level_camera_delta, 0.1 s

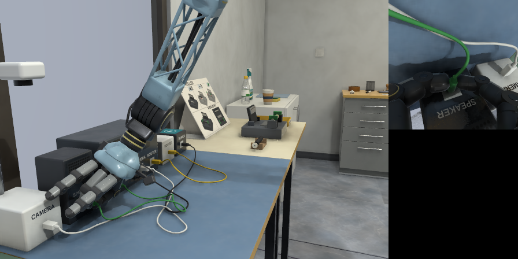R -259 350 755, -56 80 -21, -22 -39 -90, 6, tips 0 -16 157, 30 126 155, 0 13 159, -30 126 156. Camera 382, 0 21 98, 100 1 0

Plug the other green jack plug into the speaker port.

R497500502500500500494t500509496i500500500m500484491r500500500
